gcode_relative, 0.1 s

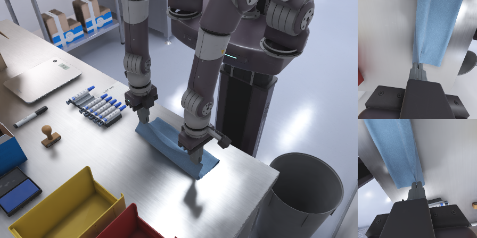R 399 -95 83, 1 1 -100, 99 -16 1, 2. L 424 145 84, -1 1 -100, -99 15 1, 2. Camera 886 469 800, -55 -46 -70, -64 77 -1

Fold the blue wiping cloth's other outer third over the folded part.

T1 G91 G1 X-13.1 Y1.8 Z-6.4 A0.0 B0.0 C0.0 S0.0
T2 G91 G1 X-12.8 Y2.7 Z-5.8 A0.0 B0.0 C0.0 S1.2
